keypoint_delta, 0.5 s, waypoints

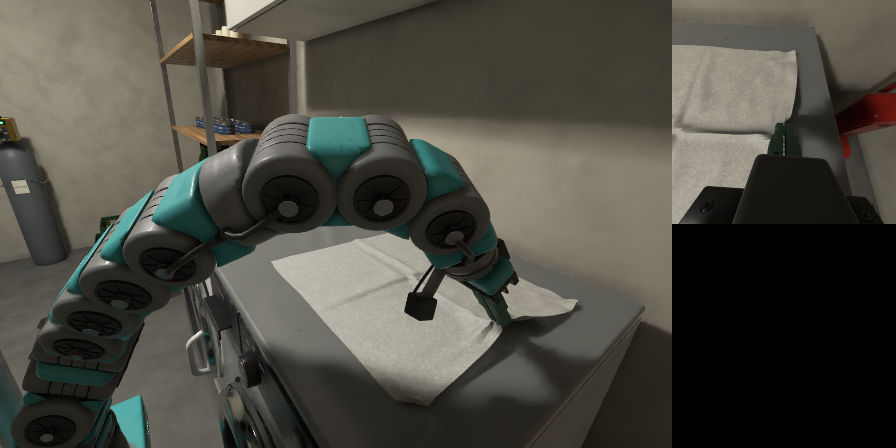R 230 267 348, 56 78 28, 45 0 -89, 2. Camera 1155, 1 37 93, 100 -2 0

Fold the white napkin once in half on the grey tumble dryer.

R499497501503501497499501505
